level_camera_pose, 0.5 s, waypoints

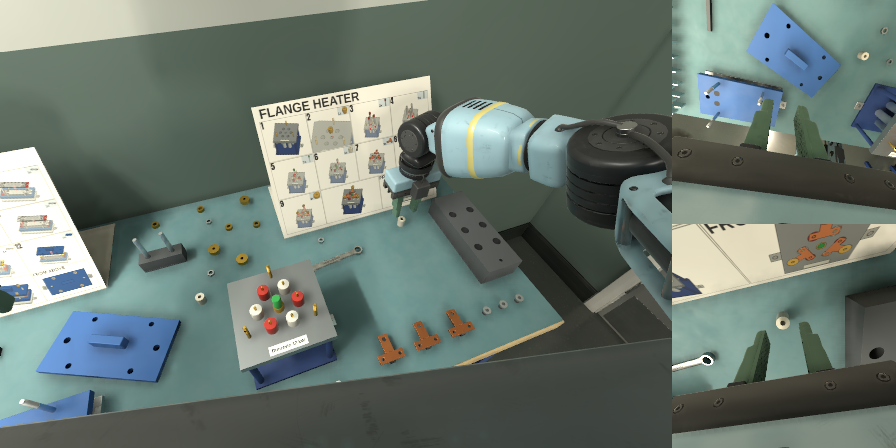R 164 554 507, 1 100 1, 94 -1 35, 35. L -431 362 169, 0 100 0, 94 0 34, 26. Base. Head -7 50. Camera 613, 0 77 64, 100 0 0
R541638377501600501594499535035 L392590292500600500594500534026 B500500500 E500500

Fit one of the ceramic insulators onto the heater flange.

R540648377501600501594499535036
